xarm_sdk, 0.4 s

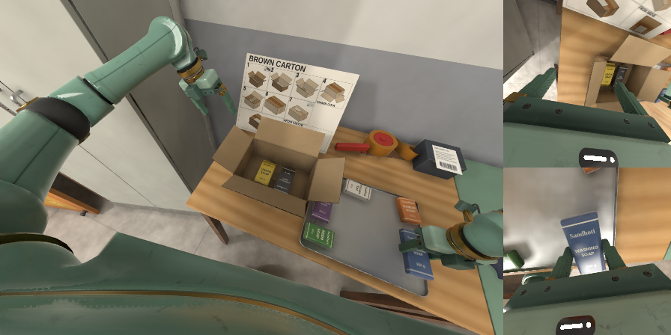R 309 -390 77, 0 0 -100, -4 -100 0, 53. L 562 239 216, 9 -36 -93, -18 -92 34, 110. Base. Camera 134 17 583, 54 14 -83, 25 -97 0
right.set_servo_cartesian([309.5, -390.1, 76.6, 179.7, -0.2, -2.6])
right.set_gripper_position(412)
left.set_servo_cartesian([561.6, 238.5, 216.4, 159.9, -8.2, -7.8])
left.set_gripper_position(850)
base.move(0.0, 0.0, 0.0)

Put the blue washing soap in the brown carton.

right.set_servo_cartesian([340.3, -321.5, 137.4, 179.8, -0.2, -3.5])
right.set_gripper_position(312)
left.set_servo_cartesian([562.2, 238.8, 215.8, 159.9, -8.2, -7.8])
base.move(-0.2, 0.0, 0.0)
